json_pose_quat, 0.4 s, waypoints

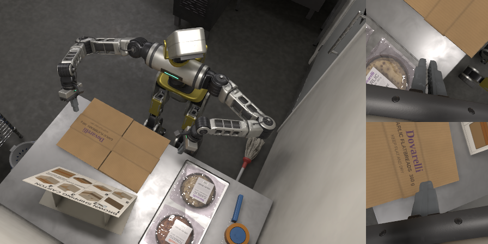R 444 -346 162, 39 30 -87, 92 -5 39, 0. L 396 203 175, 36 -25 -90, -87 -44 -22, 6. Base. Camera 904 363 1562, -42 -14 -90, -45 89 7
{"right": {"position": [0.444, -0.346, 0.162], "rotation": [0.033, 0.680, 0.689, 0.250], "gripper": 0.000}, "left": {"position": [0.396, 0.203, 0.175], "rotation": [0.009, 0.819, -0.528, 0.225], "gripper": 0.006}, "base": [0.000, 0.000, 0.000]}

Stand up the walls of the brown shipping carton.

{"right": {"position": [0.455, -0.402, 0.114], "rotation": [0.111, 0.705, 0.682, 0.160]}, "left": {"position": [0.457, 0.130, 0.121], "rotation": [-0.053, 0.716, -0.680, 0.148], "gripper": 0.000}, "base": [-0.001, 0.000, 0.000]}
